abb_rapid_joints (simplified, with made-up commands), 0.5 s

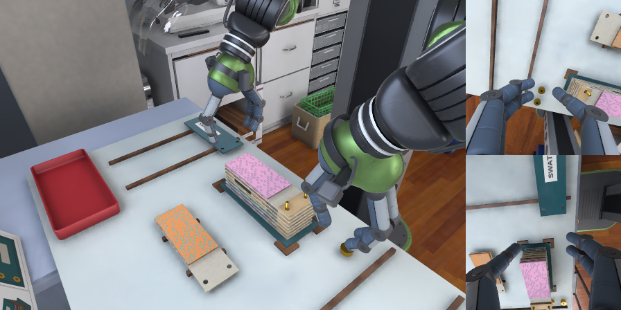R joints -40 -1 105 -26 -73 -139, 437 18 101, 0 0 -100, -100 0 0, 71, tips 0 -45 146, 12 44 147, -12 44 146. L joints 23 6 99 42 -110 90, 479 315 117, 0 0 -100, 18 -98 0, 28, tips 0 23 145, 12 -22 146, -12 -22 146. Torso joints 663. Base. Camera 748 465 446, -46 -66 -60, -81 59 -3
T_ROB_R: MoveAbsJ [-40.1,-1.4,105.3,-25.7,-72.7,-139.4], v10, fine, tool0;
T_ROB_R: g_MoveTo 71.3;
T_ROB_R: Set_thumb [0.0,-44.6,145.5];
T_ROB_R: Set_index [11.5,43.8,146.6];
T_ROB_R: Set_middle [-11.5,43.8,146.4];
T_ROB_L: MoveAbsJ [23.0,6.0,99.5,42.0,-109.8,90.4], v10, fine, tool0;
T_ROB_L: g_MoveTo 27.9;
T_ROB_L: Set_thumb [0.0,23.1,145.2];
T_ROB_L: Set_index [11.5,-21.8,146.2];
T_ROB_L: Set_middle [-11.5,-22.1,146.4];
Set_torso [662.6];
Set_base [0.0,0.0,0.0];

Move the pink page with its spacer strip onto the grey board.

T_ROB_R: MoveAbsJ [-47.8,10.5,91.2,-29.5,-74.0,-131.3], v200, fine, tool0;
T_ROB_R: g_MoveTo 71.8;
T_ROB_R: Set_thumb [0.0,-44.9,145.5];
T_ROB_R: Set_index [11.5,44.2,146.6];
T_ROB_R: Set_middle [-11.5,43.4,146.4];
T_ROB_L: g_MoveTo 28.2;
T_ROB_L: Set_index [11.5,-21.3,146.2];
T_ROB_L: Set_middle [-11.5,-22.2,146.2];
Set_base [0.1,-0.1,0.0];
